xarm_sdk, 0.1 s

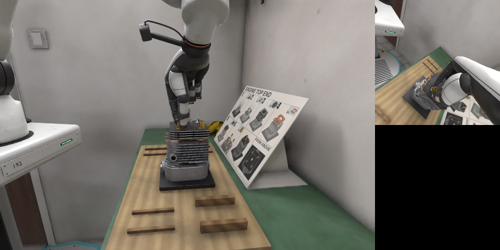R 565 110 1006, 2 0 -100, -48 88 -1, 4, tips 17 47 176, 23 83 177, 9 62 96, -14 58 85, -30 57 77. Base. Camera 686 -410 1144, -18 94 -28, 98 18 -1
arm.set_servo_cartesian([564.9, 109.7, 1006.4, -179.7, 1.0, -151.3])
arm.set_gripper_position(27)
arm.move_thumb(16.6, 46.8, 175.7)
arm.move_index(22.7, 82.9, 176.9)
arm.move_middle(9.2, 61.9, 96.4)
arm.move_ring(-14.1, 57.8, 85.2)
arm.move_little(-30.2, 57.0, 76.9)
base.move(0.0, 0.0, 0.0)

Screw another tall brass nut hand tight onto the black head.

arm.set_servo_cartesian([564.0, 108.8, 1004.4, -179.9, -0.2, -122.3])
arm.set_gripper_position(76)
arm.move_thumb(21.6, 42.8, 176.7)
arm.move_index(21.0, 90.1, 177.3)
arm.move_middle(9.2, 61.9, 103.4)
arm.move_ring(-14.1, 57.8, 88.2)
arm.move_little(-30.5, 55.7, 81.6)
base.move(-0.1, 0.1, 0.0)
